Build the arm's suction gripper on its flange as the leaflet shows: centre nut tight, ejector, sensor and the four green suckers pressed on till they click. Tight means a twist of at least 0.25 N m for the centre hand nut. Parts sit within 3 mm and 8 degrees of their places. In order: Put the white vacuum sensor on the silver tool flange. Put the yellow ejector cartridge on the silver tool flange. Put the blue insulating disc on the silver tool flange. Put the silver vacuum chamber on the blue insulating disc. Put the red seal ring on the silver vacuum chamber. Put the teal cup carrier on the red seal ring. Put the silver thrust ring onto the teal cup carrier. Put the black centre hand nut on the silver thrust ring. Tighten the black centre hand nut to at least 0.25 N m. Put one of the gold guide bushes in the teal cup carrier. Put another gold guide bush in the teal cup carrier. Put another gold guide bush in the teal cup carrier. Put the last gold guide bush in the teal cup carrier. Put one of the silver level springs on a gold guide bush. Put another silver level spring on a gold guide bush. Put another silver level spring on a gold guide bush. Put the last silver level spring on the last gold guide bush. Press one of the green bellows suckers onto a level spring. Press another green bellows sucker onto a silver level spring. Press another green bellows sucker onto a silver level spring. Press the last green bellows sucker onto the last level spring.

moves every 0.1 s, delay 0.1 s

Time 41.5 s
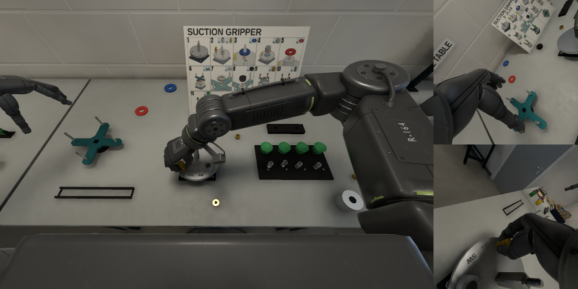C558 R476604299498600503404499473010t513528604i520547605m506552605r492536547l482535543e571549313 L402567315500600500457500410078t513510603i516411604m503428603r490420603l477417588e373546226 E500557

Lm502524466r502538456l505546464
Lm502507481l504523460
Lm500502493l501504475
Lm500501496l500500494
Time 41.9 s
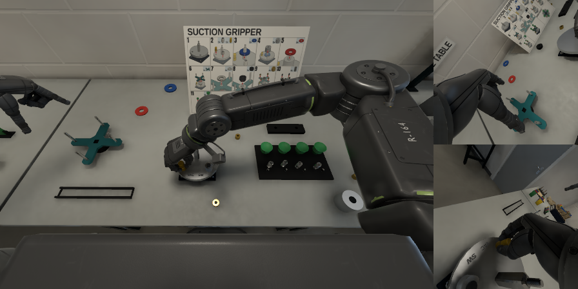C558 R476604299498600503404499473010t513528604i520547605m506552605r492536547l482535543e571549313 L402567315500600500457500410060t513511603i513412604m505463566r492467560l482468554e373546226 E500557

R501499499 Lr500499497l500500498
Rt500510497m499491497 Lm500500498r500499497
Ll500500499
Ll500500499
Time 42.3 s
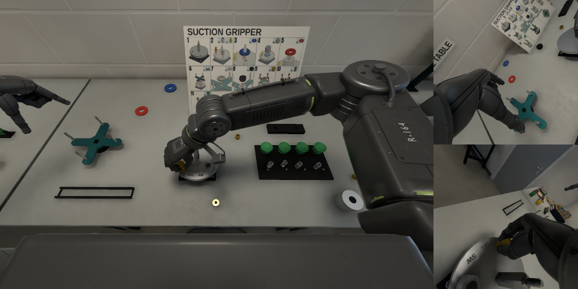C558 R476604299498600503404499473010t513527605i519547605m505552605r492536547l482535543e571549313 L402567315500600500457500410060t513511603i513412604m505464563r492467556l482467550e373546226 E500557

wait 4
Rm500492496 L502500501500499500500i500501500
Rt500505499i500499500m500496499 L507505510500497499500t500494501i500506501
R501497499t500499500i500501500m500500501 L512511522500494498500t500491499i500511494
R501487499m500501500 L519517537500491496500t500488495i500510491
R503475500t500499500i500502500m500502500 L523522547500488495500t500493495
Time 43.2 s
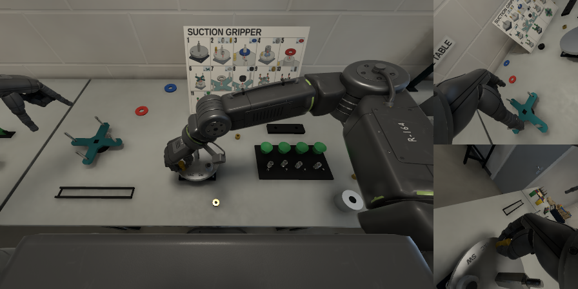C558 R476604299498600503404499473012t513526605i520548605m505553606r492536547l482535543e571549313 L404569320502600500461500408047t513503604i513424605m505464563r492467556l482467550e372545232 E500557

R514464501500504500500t500498500i500502500m500502499 L526525553500486494500t500495495
R529459502500509500500t500496500i500504500m500503500 L528527556501484494500t500497499i500501500
R546465503500514501500t500493500i500509500m500506500r500498502l501498502 L528527557501483494500t500491499i500507499m500500498r500499498l501499499
R559474505500518501500i500509500m500504500r500499505l501498505e563481472 L529527557501482493500t500499497i500499500m500500499r500499500l501500500
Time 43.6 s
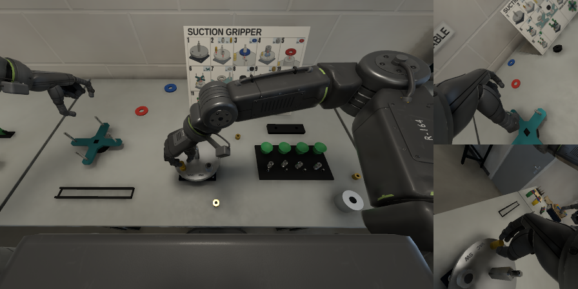C558 R481593300498600504402499478018t513523605i520551605m505556605r492536547l482535543e580542310 L412577337508600499476502403038t513496599i513427597m505464563r492467556l482467550e373547249 E500557

R567481506499520500500r500499504e568487464 L529527557501482493500
R570484507499521500500l500500502e568491456 L528527557502481493500m500500501r500500501l500500501
R570486512499522499500r500500502l500500501 L528527557502481493500
R567487518499522499500l500500501 L528527556502481493500e525511553
